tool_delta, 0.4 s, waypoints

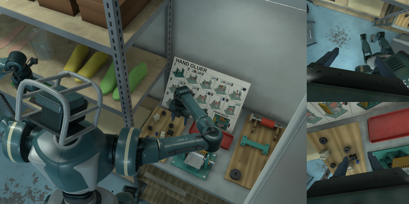R 104 1322 915, -3 100 -6, 89 0 -46, 57. L -515 989 810, 0 100 0, 88 0 -47, 110. Base. Camera 1421, -2 79 62, 100 2 0

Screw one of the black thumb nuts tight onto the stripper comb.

R504456541501508500488 L500500500501501499500 B500500500
